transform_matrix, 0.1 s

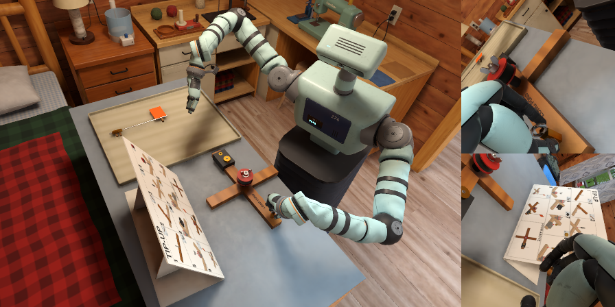R 468 -371 203, 26 -22 -94, 65 76 0, 21, tips 14 16 90, 14 63 91, 5 37 62. L 495 74 48, 0 0 -100, 33 94 0, 9, tips 13 -24 104, 13 -55 105, 6 -37 60. Base. Camera 1023 298 913, -52 -43 -74, -69 72 7
right matrix: -0.718 0.646 0.259 0.468 0.609 0.763 -0.216 -0.371 -0.337 0.002 -0.941 0.203; gripper: 0.021; thumb: 0.014 0.016 0.090; index: 0.014 0.063 0.091; middle: 0.005 0.037 0.062
left matrix: -0.943 0.332 -0.002 0.495 0.332 0.943 -0.004 0.074 0.001 -0.004 -1.000 0.048; gripper: 0.009; thumb: 0.013 -0.024 0.104; index: 0.013 -0.055 0.105; middle: 0.006 -0.037 0.060
base: 0.000 0.000 0.000

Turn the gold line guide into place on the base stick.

right matrix: -0.718 0.646 0.259 0.468 0.608 0.763 -0.216 -0.371 -0.337 0.002 -0.941 0.203; thumb: 0.015 0.015 0.090
left matrix: -0.944 0.331 -0.002 0.495 0.331 0.944 -0.004 0.074 0.000 -0.004 -1.000 0.049; gripper: 0.006; thumb: 0.013 -0.027 0.104; index: 0.013 -0.051 0.105; middle: 0.005 -0.037 0.063
